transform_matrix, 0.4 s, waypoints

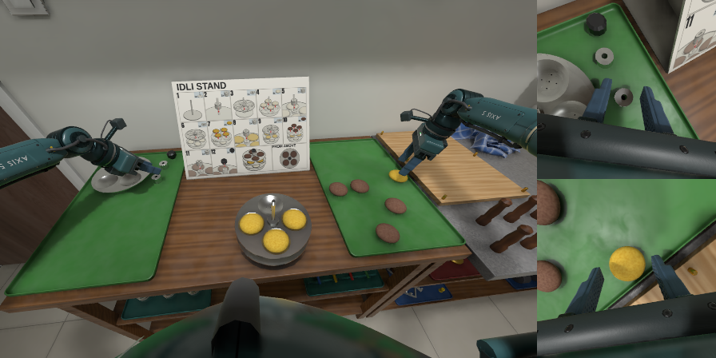R 568 -488 62, 10 18 -98, 87 -50 0, 64. L 638 303 60, 47 -39 -79, -65 -76 0, 39. Base. Camera 111 -9 480, 72 -8 -69, -11 -99 0
right matrix: 0.488 0.867 0.104 0.568 0.848 -0.499 0.178 -0.488 0.206 0.002 -0.979 0.062; gripper: 0.064
left matrix: 0.601 -0.645 0.472 0.638 -0.511 -0.764 -0.394 0.303 0.615 -0.004 -0.788 0.060; gripper: 0.039
base: 0.000 0.000 0.000

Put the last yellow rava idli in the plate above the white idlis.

right matrix: 0.488 0.867 0.103 0.568 0.848 -0.498 0.180 -0.488 0.207 0.000 -0.978 0.050
left matrix: 0.601 -0.645 0.472 0.638 -0.511 -0.764 -0.394 0.303 0.615 -0.004 -0.789 0.060
